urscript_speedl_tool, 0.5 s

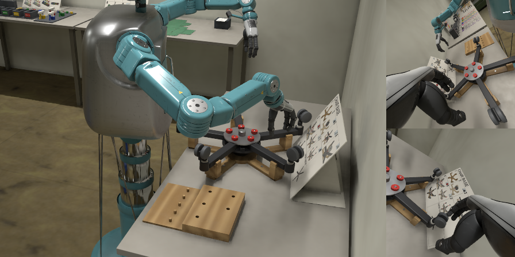R 310 684 1334, 1 100 0, 81 0 58, 57, tips 15 11 124, 24 83 126, 7 83 125. L 258 577 1873, 0 100 0, -23 0 97, 58, tips 15 -11 124, 24 -83 125, 7 -83 125. Base. Camera 941, 1 46 89, 100 -2 0

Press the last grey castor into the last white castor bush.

speedl(in_tool([0.001, -0.006, -0.002, 0.00, 0.00, 0.00]), a=5) # right
rq_move(103) # right
set_thumb([0.000, 0.000, 0.000]) # right
set_index([0.000, 0.000, 0.000]) # right
set_middle([0.000, 0.000, 0.000]) # right
speedl(in_tool([0.001, 0.000, 0.000, 0.00, 0.00, 0.00]), a=5) # left
rq_move(101) # left
set_thumb([0.000, 0.000, 0.000]) # left
set_index([0.000, 0.000, 0.000]) # left
set_middle([0.000, 0.000, 0.000]) # left
set_base([0.000, 0.000, 0.000])
